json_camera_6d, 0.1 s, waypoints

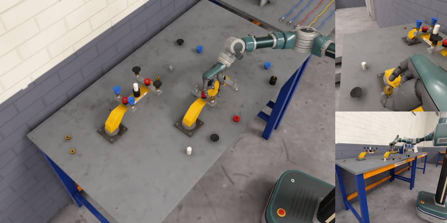R 194 -71 1446, 8 95 30, -98 13 -15, 18, tips 15 24 124, 15 71 125, 7 43 68, -10 41 60, -22 41 54. Base. Camera 2155, -2 -58 -82
{"arm": {"position": [0.194, -0.071, 1.446], "rotation": [0.178, 0.280, -0.943, -0.981, 0.126, -0.148], "gripper": 0.018, "thumb": [0.015, 0.024, 0.124], "index": [0.015, 0.071, 0.125], "middle": [0.007, 0.043, 0.068], "ring": [-0.010, 0.041, 0.060], "little": [-0.022, 0.041, 0.054]}, "base": [0.000, 0.000, 0.000]}

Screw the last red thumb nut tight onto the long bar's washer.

{"arm": {"position": [0.194, -0.089, 1.422], "rotation": [0.211, 0.417, -0.884, -0.975, 0.158, -0.158], "gripper": 0.019, "thumb": [0.015, 0.023, 0.124], "index": [0.015, 0.070, 0.126], "middle": [0.006, 0.043, 0.074], "ring": [-0.010, 0.041, 0.065], "little": [-0.021, 0.039, 0.059]}, "base": [0.000, 0.000, 0.000]}
